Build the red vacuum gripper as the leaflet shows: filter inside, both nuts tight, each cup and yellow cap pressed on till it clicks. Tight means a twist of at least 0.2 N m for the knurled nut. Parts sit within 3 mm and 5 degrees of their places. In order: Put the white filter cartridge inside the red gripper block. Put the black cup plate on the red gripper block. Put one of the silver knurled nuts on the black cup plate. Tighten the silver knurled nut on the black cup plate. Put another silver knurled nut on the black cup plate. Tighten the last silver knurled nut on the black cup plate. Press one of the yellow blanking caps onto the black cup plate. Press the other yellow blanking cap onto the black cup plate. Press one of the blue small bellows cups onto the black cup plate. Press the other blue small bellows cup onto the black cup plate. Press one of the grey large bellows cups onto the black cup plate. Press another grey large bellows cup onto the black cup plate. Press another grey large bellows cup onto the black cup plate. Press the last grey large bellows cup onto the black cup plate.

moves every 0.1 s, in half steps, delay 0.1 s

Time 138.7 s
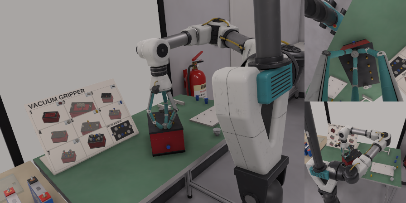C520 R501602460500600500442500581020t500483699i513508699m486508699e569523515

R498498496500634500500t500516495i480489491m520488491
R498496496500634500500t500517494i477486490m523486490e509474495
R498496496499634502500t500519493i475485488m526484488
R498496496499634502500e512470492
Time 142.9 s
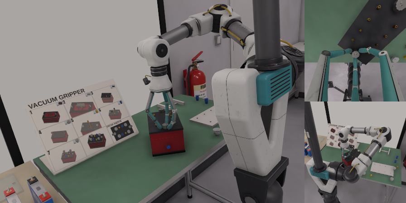C520 R500602459500600500598500522026t500482699i517510699m483510699e570511511

R500498497500506500500t500505500i496498500m504498500
R500498497500514500500t500501500i499499500m501500500
R500498497500532500500t500512495i485491494m515491494
R500498497500552500500t500524490i470483486m529482486e505484494
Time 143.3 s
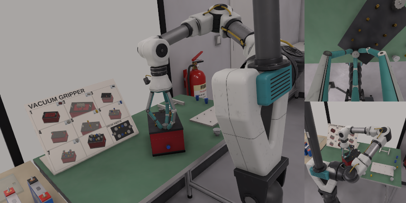C520 R500602459500600499599501514022t500485699i516508699m485510699e570511511

R500498497500572500500t500532485i460478478m539476478
R501498496500586500500t500530486m538476479
R501498496500594500500
R501496496500598500500t500529487m537476480e506472487
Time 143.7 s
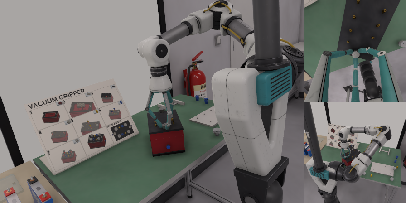C520 R500602460499600500595500470019t500487698i515508699m486510698e571507510

R501496496500600500500i460479479
R501496496500594500500
R501496496500568500500
R499496494500538500500
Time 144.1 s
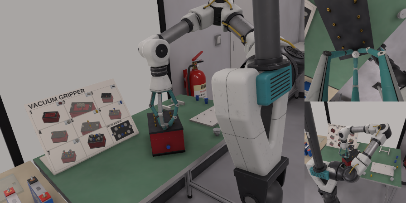C520 R500602460499600500568500426019t500486698i515507699m486509698e571502507

Ri459480479m536476480
hold
hold
hold
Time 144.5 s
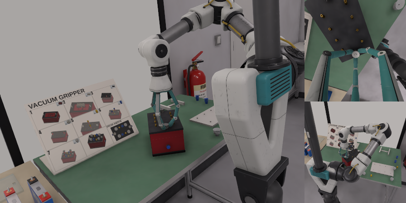C520 R500602460500600500562500422019t500486698i515508699m486509698e571502507

R499496494500510500500
R499496494500520500500t500529488i459481479m535475480
R499496494500528500500
R499496494500532500500e505486494
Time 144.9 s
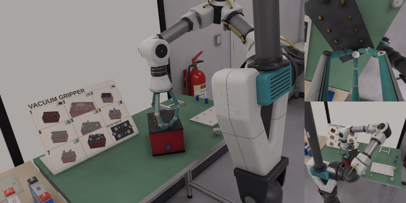C520 R500602460500600500555500416019t500486698i515508699m486509698e571501506

R499496494500532500500
R499496494500532500500
R499496494500532500500
R499496494500534500500
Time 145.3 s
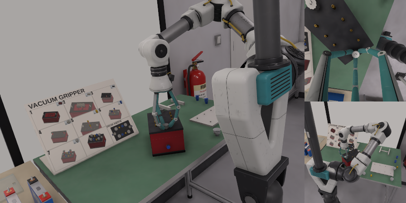C520 R501602460500600500538500408019t500486698i515508699m486509698e571499505

R499496494500534500500
R499496494500534500500i458482479
R499496494500532500500
R498496493500532500500
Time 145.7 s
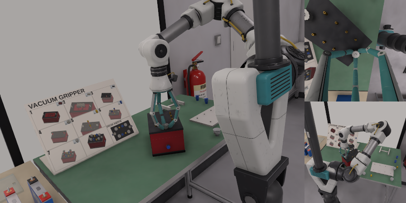C520 R501602460500600500520500402019t500486698i515508699m486509698e571497504

R498496493500532500500
R499496494500534500500
R501496493499534502500i457484478m536481481
R499496492499532502500
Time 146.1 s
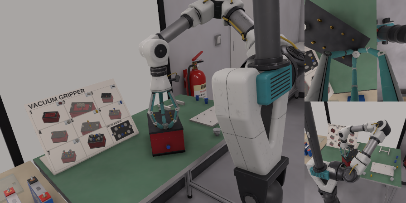C520 R501602460500600500501500400018t500486698i516507699m485505698e571495503

R499496492500524500500m537482481
hold
hold
Ri455486478
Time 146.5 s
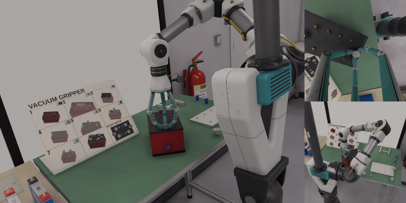C520 R500602460500600500491500400018t500486698i517506699m486506698e570494502

hold
hold
R499496492499506502500i455487478m537481481
R499496492499512502500
R499496492500518500500
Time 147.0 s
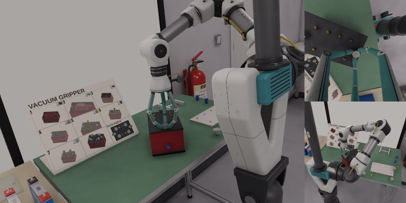C520 R501602460500600500488500401018t500486698i516506699m486507698e571494502

R499496492500518500500t501528489i454488478
R499496492500514500500
hold
Rt501527489i453490477m537478480
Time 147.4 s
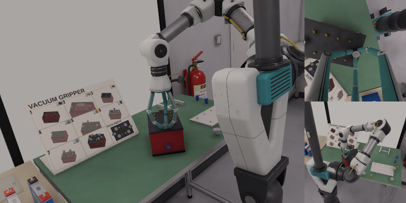C520 R501602460500600500479500402018t500487698i517505699m487509698e571494501

hold
hold
R498496490500506500500t501526489i452491477m536477480
R498496490500514500500
R498496490500520500500
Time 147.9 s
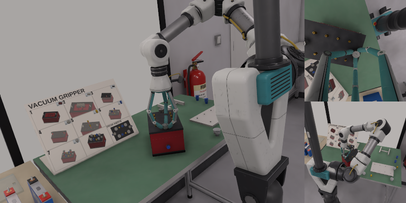C520 R501602460500600500477500403018t500487698i516505699m487509698e571493501

R498496490500520500500t501526490i451493477m536476480
R498496490500514500500t501526490m536475479
hold
R498496490499504502500t501525490i450495477m534474480
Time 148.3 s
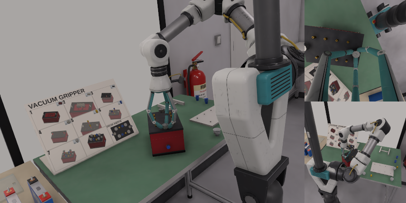C520 R501602460500600500467500405018t500487698i517504698m487509698e570492500

hold
Rt501525490i449496476m534473480
Rt501525490i449497476
R496496492500504500500t501525490e504496498
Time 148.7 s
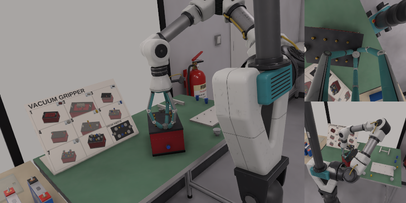C520 R501602460500600500467500406018t500487698i516504698m486509698e571492500

R496496492500508500500t501525490i449497476
R496496492500514500500t501525490i449498476
R496496492500516500500t502524491m534473480
R496496492500514500500t502524491
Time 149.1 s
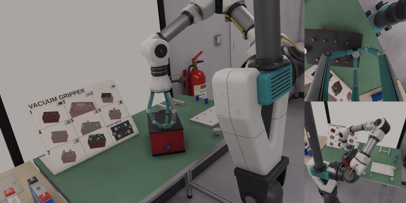C520 R501602460500600500462500407018t500487698i516504698m486509698e570491499

R496496492500510500500t502524490m534472479
Rt502524490
Rt502525490
Rt502525490i449499476
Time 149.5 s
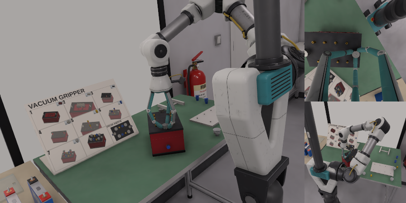C520 R501602460500600500457500410018t500487698i516504698m486509698e570490499

Rt502525490
Rt501519493i460494482m527479486
R496494492t500506498i487498496m509492496
R496492492t500499500i500501500m499500500
R496488492t500499500i501502500m499501500
R498482493t500500499i501503500m498501500
R499470494t500500499m498501500
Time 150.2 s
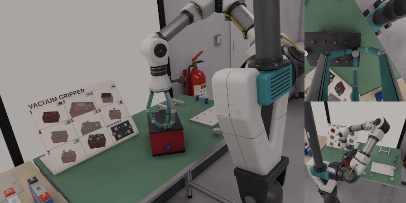C520 R501601460500600500457500410024t500482699i519505699m485510698e570490498

R500458497t500496499i504503500m495503500
R501452498t500491501i506506501m493504501
R501454498i505507501m494503501
R501466498m496502501
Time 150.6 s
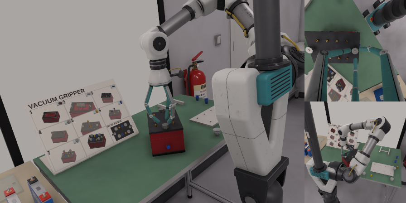C520 R501594459500600500457500410040t500474699i524511699m478514699e574488498

Ri501503500
Rt500499500
Ri500501500
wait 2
B499497500
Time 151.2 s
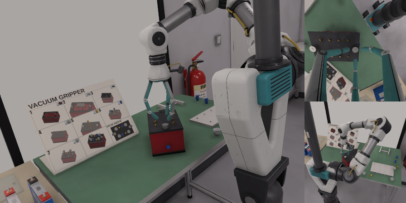C520 R501592460500600500457500410043t500472699i525514699m476514700e575487497

B496487500
B492473500
R509498502499500502500 B488459500
B485449500
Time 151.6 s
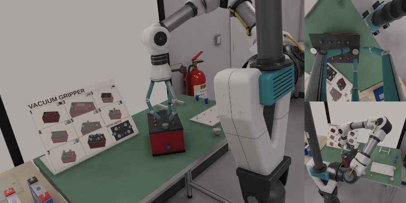C520 R506592461501600501457501410043t500472699i524514699m476514700e586488502

B483445500
B483445500
B484449500
B487457500
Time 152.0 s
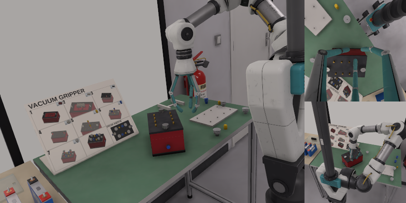C520 R531592474499600499457499410043t500472699i524514699m476514700e608488513

B490469500
B494482500
hold
hold
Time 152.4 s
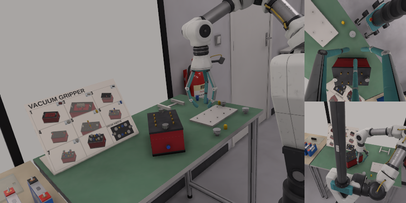C520 R543592479499600499457499410043t500472699i524514699m476514700e614487516

hold
hold
hold
hold
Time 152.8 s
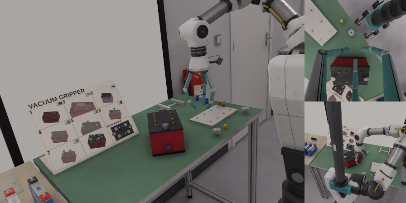C520 R541592477500600500457500410043t500472699i524514699m476514700e615487516

hold
hold
hold
hold
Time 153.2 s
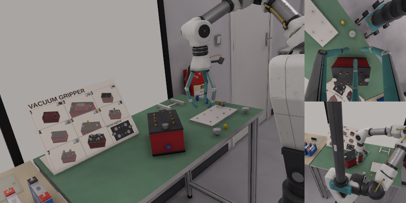C520 R542592478500600500457499410043t500472699i524514699m476514700e616488517

R512508504502498501500t500496500i504502500m496502500
R524520514503498505500
R542536524507494513500i503502500
R555546531509490520500
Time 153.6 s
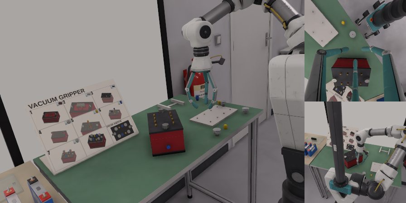C520 R544594480498600501458500409051t500468699i528516699m473516700e620488518

R570556538514484524500e592534538
R576564543517482521500e595552548
R575568544514480511500e583576556
R569566545508482499500e569596561
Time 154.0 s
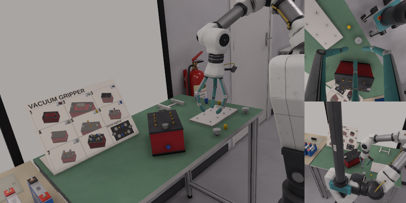C520 R554604487485599507466502406052t500468699i528516699m472516700e635496525

R560558543506484492500e560594553
R554550538506486492500e556580539
R546542529e553568530
R537532522e551562523
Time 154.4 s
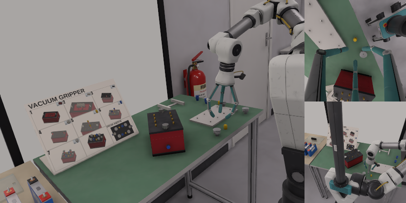C520 R565613495487599509475506403052t500468699i528516699m472516700e644509532

R523520513501498498500e539546516
R511510506
hold
hold
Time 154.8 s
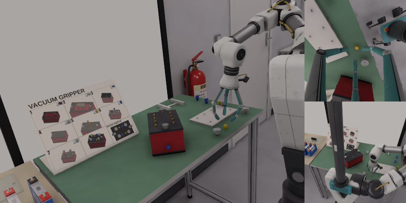C520 R569617497487599510476506403052t500468699i528516699m472516700e648515534

hold
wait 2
R501498498
hold
hold
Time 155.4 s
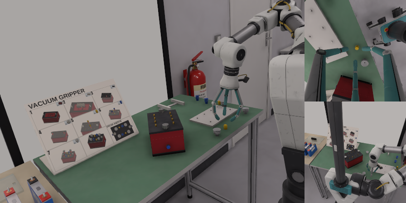C520 R569617497488599510476507403052t500468699i528516699m472516700e648515534

hold
hold
R498510499497500495500t500505500i495497500m505497500
R498522499492500488500t500510500i491495500
R498534499488500483500t500505500i496498500
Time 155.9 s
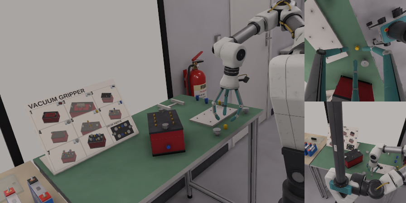C520 R569618497489599509476506403045t500471699i525515699m475515700e647516535

R497538500488500483500t500505500i496498500m504497500
R498536499490500487500t500504499i495497498m506496498
R498532499492500491500t500514496i482490494m518490494
R500524497495500493500t500501500i498499500m502499500
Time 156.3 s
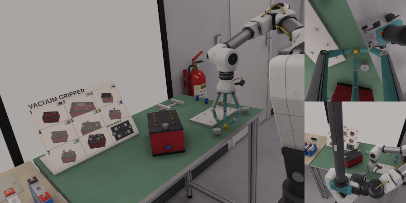C520 R569624497498600502477502403028t500479699i518510698m482510698e642519536

R500516497t500496502i505503503m496503503
R500510497m491505504
Rm497502501
hold
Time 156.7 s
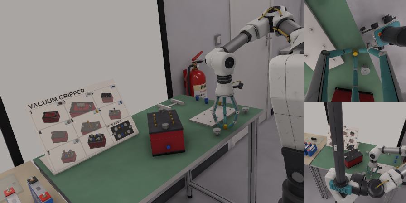C520 R569627497500600500477500403030t500479700i519511700m482511700e640521537

hold
hold
Rt500505500i495497500m505497500
hold
Rt500505500i495497500m505497500
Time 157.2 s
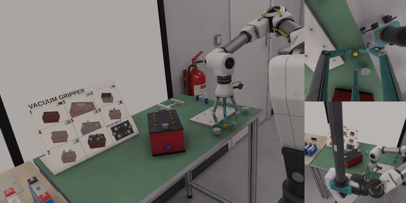C520 R569628497500600500477500403022t500483700i515509700m485509700e640521537

Rt500505500i495497500m505497500
Rt500505500i495497500m505497500
Rt500505500i495497500m505497500
Rt500502499i497498499m502498499
